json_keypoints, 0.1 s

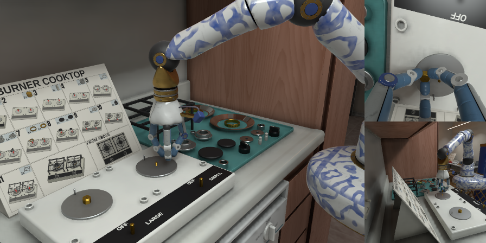R 499 333 78, 0 0 -100, 31 95 0, 13, tips 0 -14 146, 12 6 146, -14 8 146. Base. Camera -48 903 472, 61 -70 -36, -76 -65 -2
{"arm": {"points": [499.6, 333.2, 198.1, 494.1, 317.3, 78.2, 504.3, 348.7, 78.1], "thumb": [0.0, -14.2, 146.2], "index": [11.6, 6.4, 146.2], "middle": [-14.1, 7.6, 146.4]}, "base": [0.0, 0.0, 0.000]}

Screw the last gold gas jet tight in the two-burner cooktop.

{"arm": {"points": [501.5, 338.6, 212.1, 500.0, 328.4, 92.1, 502.2, 348.3, 92.1], "thumb": [0.0, -9.2, 144.1], "index": [4.4, 2.5, 142.5], "middle": [-6.8, 3.8, 142.7]}}
